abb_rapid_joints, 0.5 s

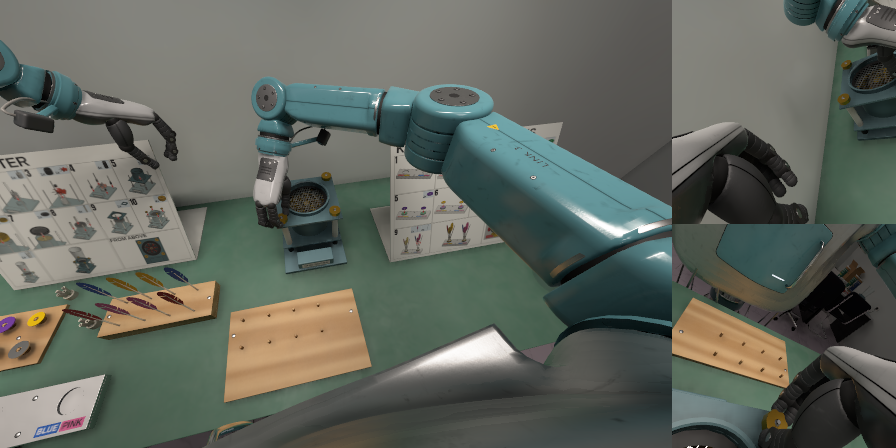R joints 96 9 -92 59 126 -88 -94, 482 -11 154, 0 0 -100, -80 60 0, 16, tips 16 28 124, 18 61 126, 3 58 125. L joints 83 29 -45 68 77 -84 -25, 633 189 253, 0 0 -100, -59 80 0, 19, tips 15 -30 125, 21 -64 126, 4 -64 125. Torso joints 270. Base. Head -19 53. Camera 152 -24 537, 57 -20 -80, -33 -95 0
T_ROB_R: MoveAbsJ [95.8,8.6,-92.5,59.2,125.6,-88.4,-94.3], vmax, fine, tool0;
T_ROB_R: g_MoveTo 16.1;
T_ROB_R: Set_thumb [16.1,28.2,124.0];
T_ROB_R: Set_index [18.0,60.7,125.9];
T_ROB_R: Set_middle [3.3,57.9,125.0];
T_ROB_L: MoveAbsJ [83.2,29.3,-44.8,68.1,76.7,-83.7,-24.6], vmax, fine, tool0;
T_ROB_L: g_MoveTo 19.4;
T_ROB_L: Set_thumb [15.0,-29.8,124.5];
T_ROB_L: Set_index [21.2,-64.3,125.8];
T_ROB_L: Set_middle [3.7,-64.1,125.1];
Set_torso [270.0];
Set_base [0.0,0.0,0.0];
Set_head [-19.0,52.8];

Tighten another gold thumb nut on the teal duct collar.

T_ROB_R: MoveAbsJ [96.2,15.1,-93.4,68.8,125.3,-76.2,-79.0], vmax, fine, tool0;
T_ROB_R: g_MoveTo 0.5;
T_ROB_R: Set_thumb [22.8,57.8,112.9];
T_ROB_R: Set_index [20.1,35.8,114.5];
T_ROB_R: Set_middle [4.5,50.8,121.7];
T_ROB_L: MoveAbsJ [83.1,29.2,-44.9,67.8,76.6,-83.6,-24.8], vmax, fine, tool0;
T_ROB_L: g_MoveTo 19.5;
T_ROB_L: Set_thumb [15.0,-29.9,124.5];
T_ROB_L: Set_index [21.2,-64.7,125.8];
Set_base [0.1,0.1,0.0];
Set_head [-18.8,52.8];
